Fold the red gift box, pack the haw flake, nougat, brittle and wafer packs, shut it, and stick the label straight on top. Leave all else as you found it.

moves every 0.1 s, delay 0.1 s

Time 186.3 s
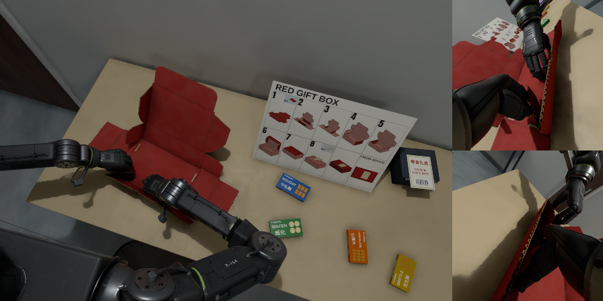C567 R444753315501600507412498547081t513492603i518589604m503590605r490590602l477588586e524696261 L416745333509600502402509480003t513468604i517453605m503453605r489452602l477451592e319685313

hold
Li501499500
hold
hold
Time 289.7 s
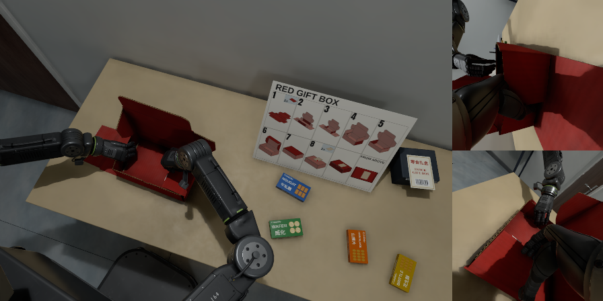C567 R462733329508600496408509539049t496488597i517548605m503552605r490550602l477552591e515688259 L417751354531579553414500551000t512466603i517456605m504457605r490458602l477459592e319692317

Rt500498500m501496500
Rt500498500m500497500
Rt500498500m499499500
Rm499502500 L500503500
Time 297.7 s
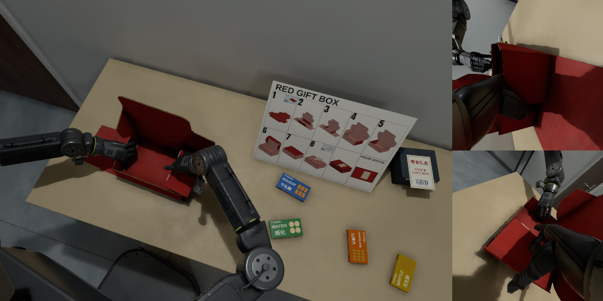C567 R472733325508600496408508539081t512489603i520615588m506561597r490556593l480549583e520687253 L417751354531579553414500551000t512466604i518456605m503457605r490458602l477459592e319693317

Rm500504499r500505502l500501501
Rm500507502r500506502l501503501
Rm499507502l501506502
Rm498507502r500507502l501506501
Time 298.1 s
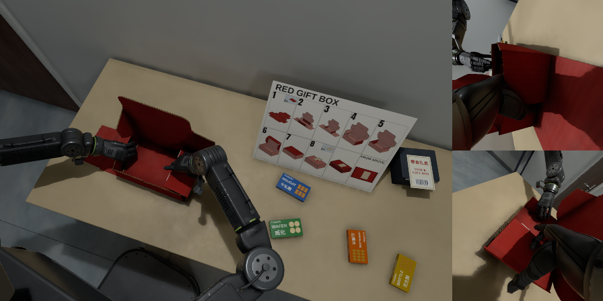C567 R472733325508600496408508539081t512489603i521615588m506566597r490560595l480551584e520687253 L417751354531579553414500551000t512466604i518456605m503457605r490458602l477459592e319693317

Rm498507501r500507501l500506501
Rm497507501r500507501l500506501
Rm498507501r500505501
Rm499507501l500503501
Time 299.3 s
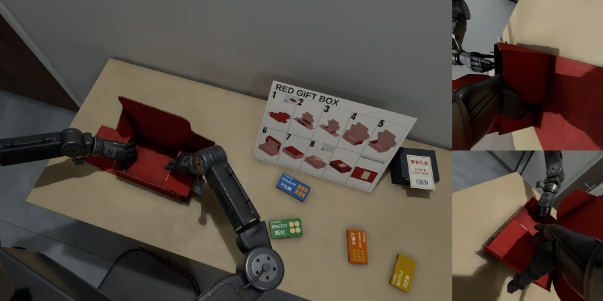C567 R472733325508600496408508539081t512489603i521615588m508584598r490574599l480564588e520687253 L417751354531579553414500551000t512466604i518456605m503457605r490458602l477459592e319693317

Rm496506500r500502501l500503500
R500501499501500502500m496503501r500502501l499503500
R501502499502500505500m497498502r500503501
R502504498504500509500m499497503r500503500
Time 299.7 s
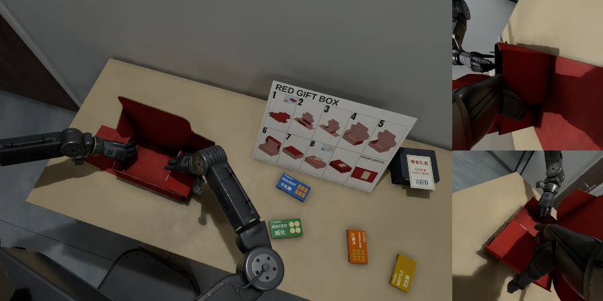C567 R471733325506600497408507539081t512489603i521615588m504590598r490576601l480568589e521688252 L417751354531579553414500551000t512466604i518456605m503457605r490458602l477459592e319693317

R503505498505500511500m501497503r500504500l500501501 Li499519490
R503506498506500513500m503500501r501505500
R503506498506500513500m504502501r500503500l500501500
R503506497505500512500m504504500r500501501l500503500 Li500518491
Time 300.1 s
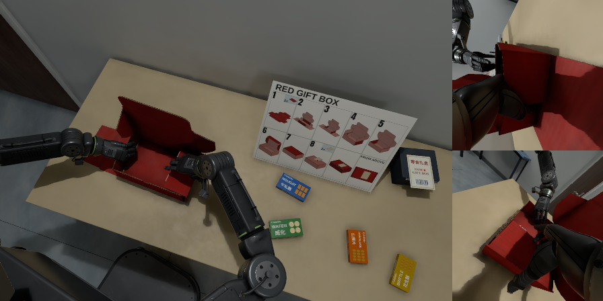C567 R472735325493600502408493539081t512489603i521615588m505588600r490581601l479569590e522693247 L417751354531579553414500551000t512466603i516456605m503457605r490458602l477459592e319693317

R502505498504500511500m504505499
R502504498503500508500m502505499r499498502l500502500 L500502500
R502503498503500506500m499501499l500502500
Rm498498500r500498502
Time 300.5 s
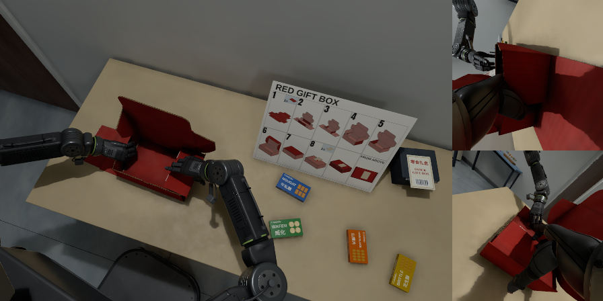C567 R472736324481598507410480538081t512489603i521615588m509594600r490582602l479572589e523697244 L417751354531579553414500551000t512466603i516456605m503457605r490458602l477459592e319693317

Rm498497500r500499501
Rr501501501l500502500 L500503500
Rr501504500
Rr501507499
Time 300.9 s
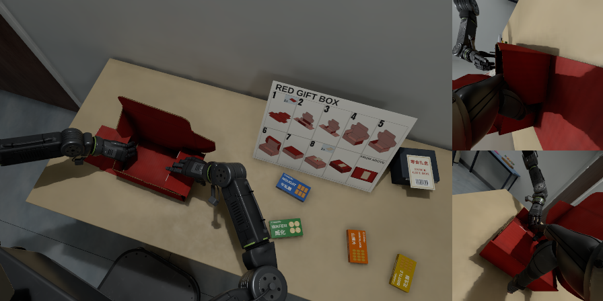C567 R473736324479597509410477538081t512489603i521615588m506591600r490584603l479575589e523698243 L417751354531579553414500551000t512466603i516456605m503457605r490458602l477459592e319693317

Rr501508498l500502500
Rr500508498
Rr499507498
Ri500499501
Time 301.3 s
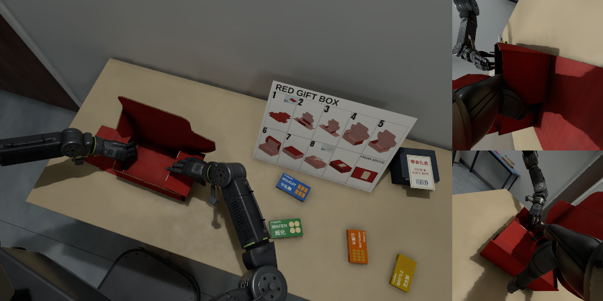C567 R473736324479597509410478538081t512489603i521615588m506591600r490593601l479577589e523698243 L417751354531579553414500551000t512466603i516456605m503457605r490458602l477459592e319693317

Ri499492507m499500502l500501500
Ri498484512m498499503r500499500l499503500
Ri498482512m498498504r500496501l499505499
Ri498482510m498499504r500495502l498508497
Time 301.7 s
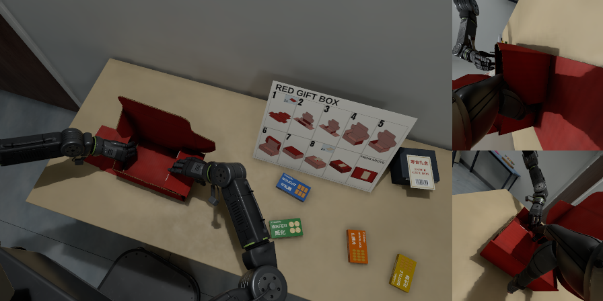C567 R473736324479597509410477538081t512489603i519601599m505591602r490594601l478580589e523698243 L417751354531579553414500551000t512466603i516456605m503457605r490458602l477459592e319693317

Ri499488506m498499503 Lt504471484l500501500
Ri499493503
Rm498499501
Rt500504501i500498501m498497501r500498500l500496502
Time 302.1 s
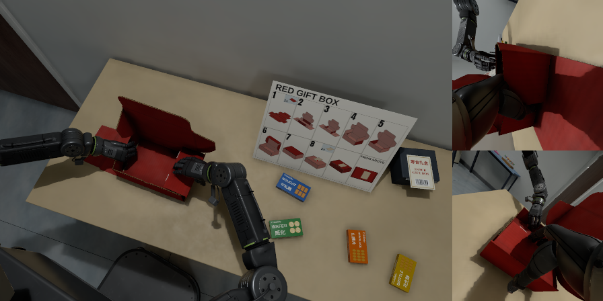C567 R473736324479597509410477538081t512490603i518589604m504591605r490590602l477586587e523698243 L417751354531579553414500551000t512466603i516456605m503457605r490458602l477459592e319693317

R499501501t500511501i500494501m499492500r500493500l500493504
R497501502t500515501i500488501m499487500r500488500l500493504
R496501502i500487500r500489500l500493503
R495501503t500505500i500489500m500486501r500490500l500497501
R495502503499499499500t500502500i500494500m500494501r500496500l500497501
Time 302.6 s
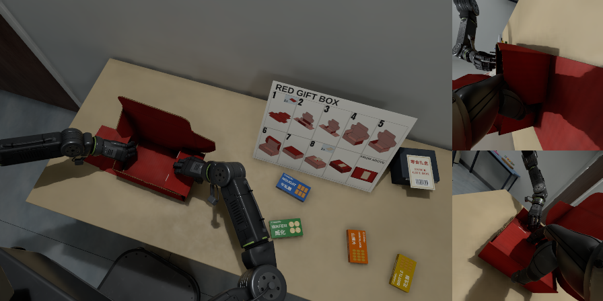C567 R471736325479597509410477538064t512504604i518579605m503583605r490578602l477577591e522698244 L417751354531579553414500551000t512466603i516456605m503457605r490458602l477459592e319693317

R494502503i500496500m500494500r500497500
R494503503i500498500m500495500
R493503504m500498500
R493503504t500506500i500497501r500495500l500496500
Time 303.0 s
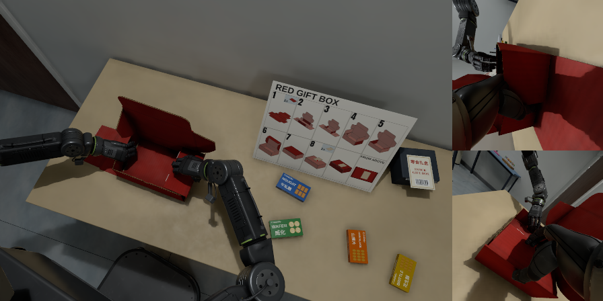C567 R470736326479597508410477537057t513504604i518573605m504576605r490574602l477575591e521698246 L417751354531579553414500551000t512466603i516456605m503457605r490458602l477459592e319693317

R493502504500499500500t500512500i500495501m500499501
R493502503
Rt500514500i499495500 L500502499
Rt500515500i499494500
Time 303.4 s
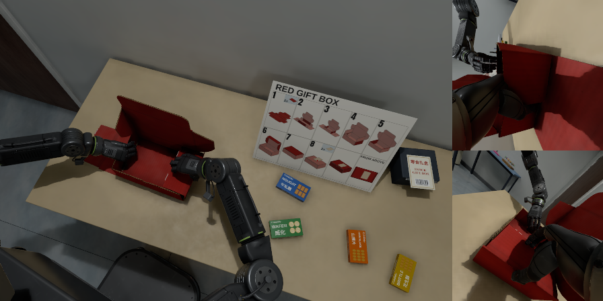C567 R468736327478597508410477536058t513504604i518572606m504576605r490570602l477571592e520698247 L417751354531579553414500551000t512466603i516455605m503457604r490459602l477460592e319693317

Rm500498500 Li500519490r500501500
R497502500 L500503499
Rt501516499i500494500
hold
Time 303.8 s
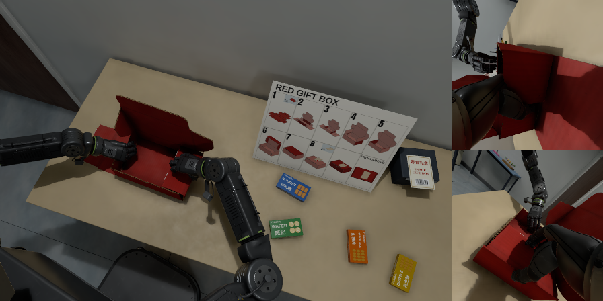C567 R468736327478597508410477536057t513504605i517572606m504575605r490569602l477571591e520698247 L417751354531579553414500551000t512466603i517455605m503457604r490459602l477460592e319693317

hold
L500502499
R498501501t500513500i500495500m500499500 L500501499
R498500500t500511500i500496500 L500500499
Rt500510500
